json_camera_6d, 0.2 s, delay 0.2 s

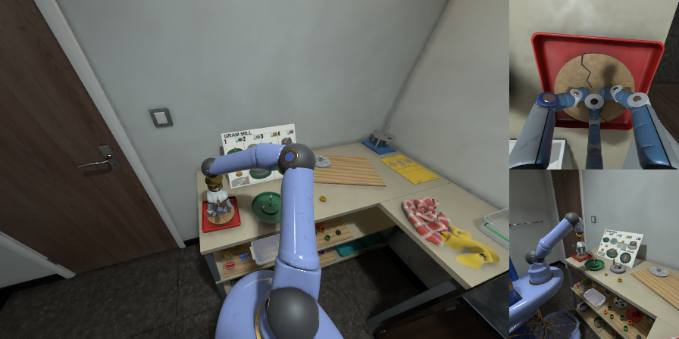R -159 188 787, 0 77 63, -97 -14 18, 21, tips 0 -18 146, 16 9 146, -16 10 145. Base. Camera 682, 0 -77 -64
{"arm": {"position": [-0.159, 0.188, 0.787], "rotation": [-0.229, 0.617, -0.752, -0.973, -0.144, 0.178], "gripper": 0.021, "thumb": [0.000, -0.018, 0.146], "index": [0.016, 0.009, 0.146], "middle": [-0.016, 0.010, 0.145]}, "base": [0.000, 0.000, 0.000]}

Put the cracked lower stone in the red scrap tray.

{"arm": {"position": [-0.158, 0.192, 0.792], "rotation": [-0.230, 0.618, -0.752, -0.973, -0.145, 0.178], "gripper": 0.006, "thumb": [0.000, 0.001, 0.136], "index": [-0.008, -0.005, 0.130], "middle": [0.007, -0.004, 0.130]}, "base": [0.000, 0.000, 0.000]}
